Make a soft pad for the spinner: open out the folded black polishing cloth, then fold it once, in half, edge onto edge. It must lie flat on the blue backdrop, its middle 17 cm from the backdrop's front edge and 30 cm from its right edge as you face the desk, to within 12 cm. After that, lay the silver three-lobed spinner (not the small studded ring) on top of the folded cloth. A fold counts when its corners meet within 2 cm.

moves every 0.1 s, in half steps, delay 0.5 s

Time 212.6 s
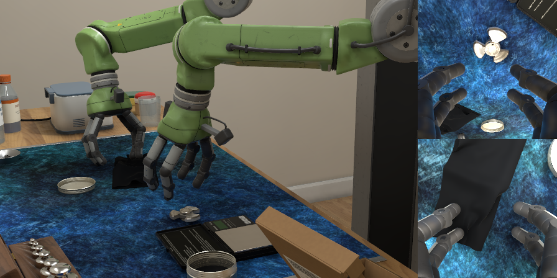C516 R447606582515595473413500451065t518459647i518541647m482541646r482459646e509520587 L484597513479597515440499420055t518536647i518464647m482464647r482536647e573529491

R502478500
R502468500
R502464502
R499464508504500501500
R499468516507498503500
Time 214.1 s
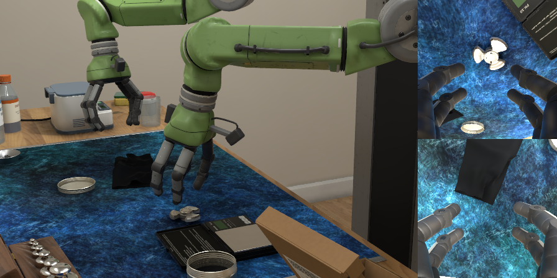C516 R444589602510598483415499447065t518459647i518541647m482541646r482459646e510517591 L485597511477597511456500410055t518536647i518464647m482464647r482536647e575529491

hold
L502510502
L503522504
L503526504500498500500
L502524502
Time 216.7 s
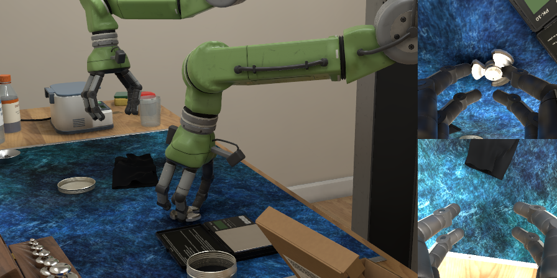C516 R442587610509598485416500446065t518459647i518541647m482541646r482459646e509516593 L485606512477597511457500410035t518524646i518473646m482490642r482510642e574529491

L501466504
L499458506t500491498i500513497m500502500r500498500
L499466506t500490497i500515496m500504499r500496499
L500482502t500488497i500517495m500506498r500494498
Lt500487496i500519495m500506498r500493498
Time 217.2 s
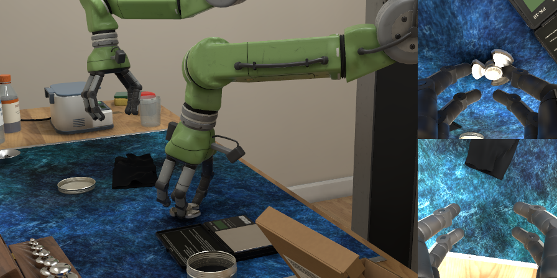C516 R442587610509598485416500446065t518459647i518541647m482541646r482459646e509516593 L484603512477597511457500410036t518524646i518473646m482484644r482516644e574529491

Lt500485495i500521493m500506497r500493497
Li500522493m500505498
hold
L492498522
L472498560
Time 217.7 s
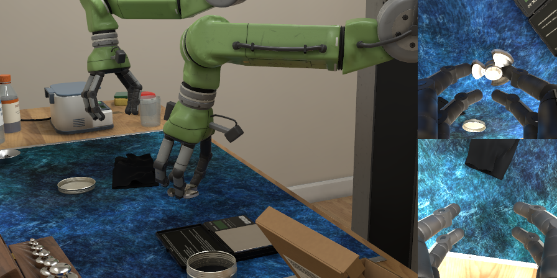C516 R442587610509598485416500446065t518459647i518541647m482541646r482459646e509516593 L484596513477597511457500410035t518524647i518473646m482489642r482511643e574529491

L456498583
L453498588
L457496585
L461496578
L465496574
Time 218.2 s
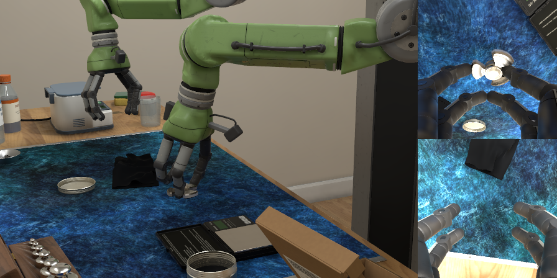C516 R443587610509598485416500446065t518459647i518541647m482541646r482459646e509516593 L481596519477597511457500410035t518524647i518473646m482493641r482507641e570529492

L468496569
L469496565
L470498558
L473496554
L476496549
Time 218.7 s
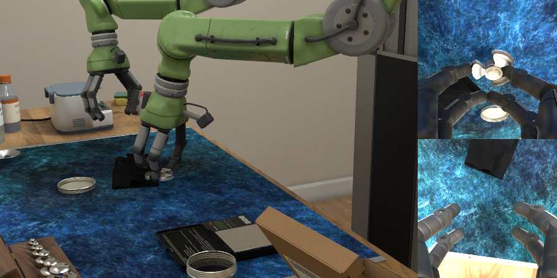C516 R442587610510598485416500446065t518459647i518541647m482541646r482459646e509516593 L470596539477597510457499410035t518524647i518473646m482493641r482507641e553526501

L478496545
L481496540
L486498533
L487498529
L490502524
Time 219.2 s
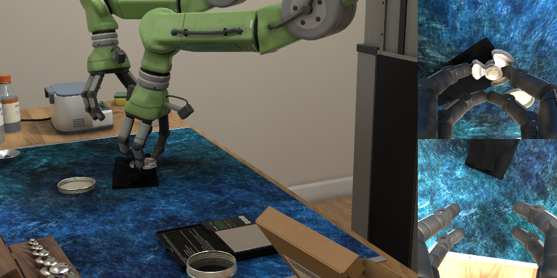C516 R442587610509598485416500446065t518459647i518541647m482541646r482459646e509516593 L461596557477597511457500410035t518524647i518473646m482493641r482507641e540521511

L490510522
L493520518
L494522513
L499520506
L500514502
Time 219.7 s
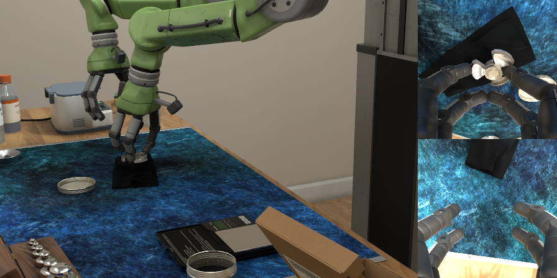C516 R442587610509598485416500446065t518459647i518541647m482541646r482459646e509516593 L456597566477597511457500410035t518524647i518473646m482493641r482507641e532515519

L504510499
L502508500
L504508497
L502504498
hold
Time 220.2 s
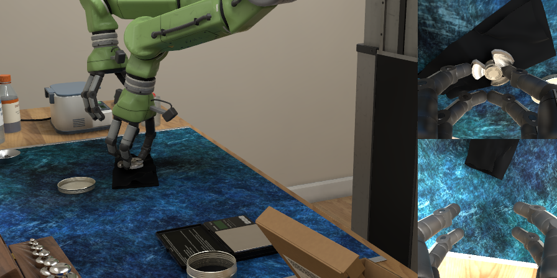C516 R442587610509598485416500446065t518459647i518541647m482541646r482459646e509516593 L454603570477597511457500410035t518524647i518473646m482493641r482507641e526509524

Lt500483494i500524492m500503499r500497499
hold
hold
hold
hold
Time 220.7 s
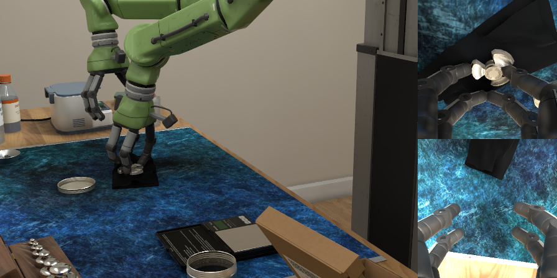C516 R442587610509598485416500446065t518459647i518541647m482541646r482459646e509516593 L454606570477597511457500410035t518524647i518473646m482493641r482507641e524507525

L504496499
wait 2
Lt500483495i500523493
Lt500489497i500517496m500496502r500504502
Lt500500499i500504499m500484505r500517505
Lt500508500i500495500m500475505r500525505
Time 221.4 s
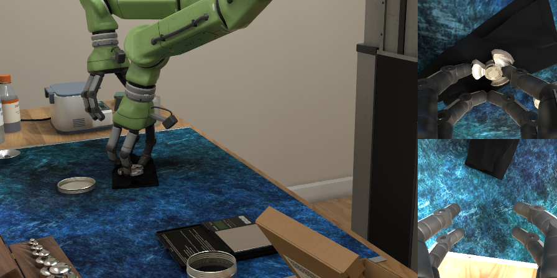C516 R442587610509598485416500446065t518459647i518541647m482541646r482459646e509516593 L454605570477597511457500410034t518524647i518473646m482493641r482507641e525508525

Lt500509500i500494500m500478504r500522504
Lt500508500i500493500
Lt500503500i500496500
Li500499500m500498500r500502500
hold
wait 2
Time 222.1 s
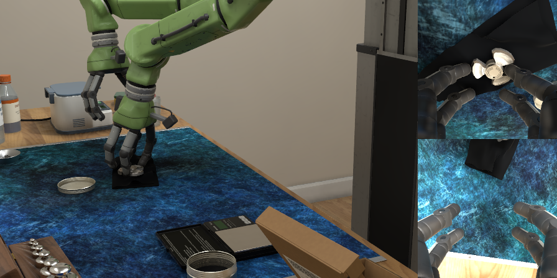C516 R442587610509598485416500446065t518459647i518541647m482541646r482459646e509516593 L454605570477597511457500410047t518532647i518469647m482470647r482530647e525508525

hold
L504496499
L504494499
L504494499
L502490498
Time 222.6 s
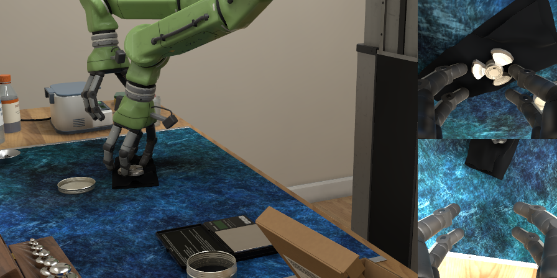C516 R442587610509598485416500446065t518459647i518541647m482541646r482459646e509516593 L454605570477597511457500410050t518533647i518467647m482467647r482533647e525508525

L502482498
L503472495
L505466495
L505462493
L506462489
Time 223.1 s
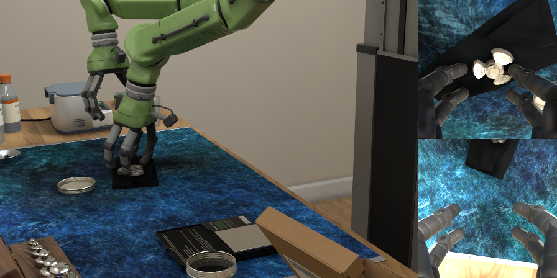C516 R442587610509598485416500446065t518459647i518541647m482541646r482459646e509516593 L454604570477597511457500410050t518533647i518467647m482467647r482533647e526509524

L513464481
L519464470
L527466458
L533466447
L539468438500500500500
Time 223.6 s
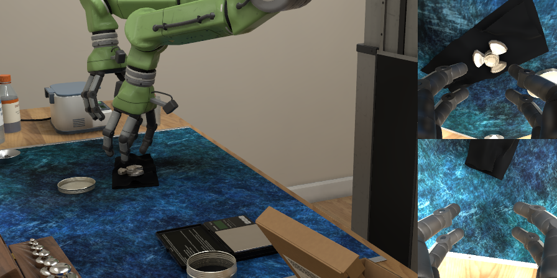C516 R442587610509598485416500446065t518459647i518541647m482541646r482459646e509516593 L455596569477597511457500410050t518533647i518467647m482467647r482533647e531514520

L546468429
L550468420
L549470422
L533482449
L513494481
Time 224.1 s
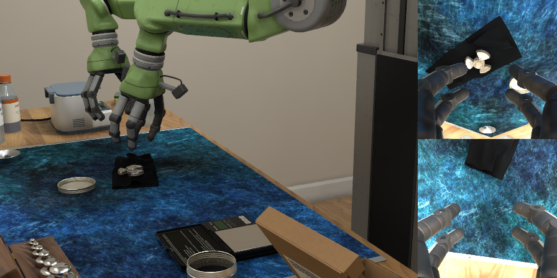C516 R442587610510598485416500446065t518459647i518541647m482541646r482459646e509516593 L463585555476596512457500410050t518533647i518467647m482467647r482533647e543521509

hold
hold
hold
hold
L504500497
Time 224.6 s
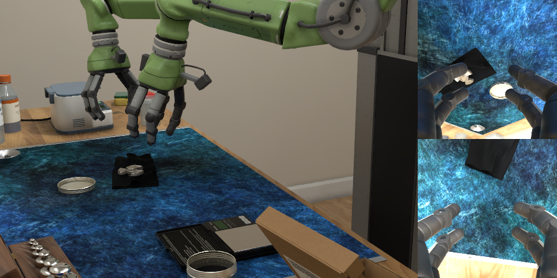C516 R443587610509598485416500446065t518459647i518541647m482541646r482459646e509516593 L471580542476596512457500410050t518533647i518467647m482467647r482533647e555525500

L504500497
hold
hold
hold
hold
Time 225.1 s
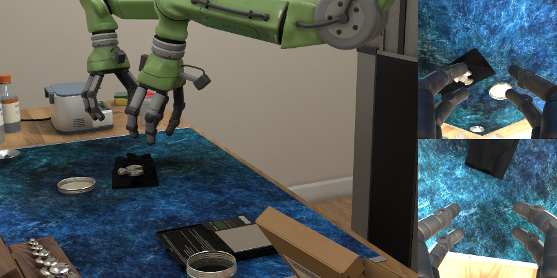C516 R443587610509598485416500446065t518459647i518541647m482541646r482459646e509516593 L471580542477597511457500410050t518533647i518467647m482467647r482533647e555525500

hold
hold
hold
hold
hold
hold
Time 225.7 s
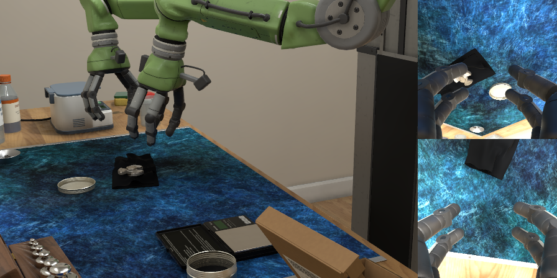C516 R442587610509598485416500446065t518459647i518541647m482541646r482459646e509516593 L471580542477597511457500410050t518533647i518467647m482467647r482533647e555525500

hold
hold
hold
hold
hold
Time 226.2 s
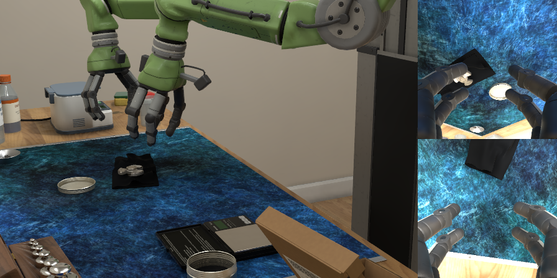C516 R442587610509598485416500446065t518459647i518541647m482541646r482459646e509516593 L471580542477597511457500410050t518533647i518467647m482467647r482533647e555525500

done
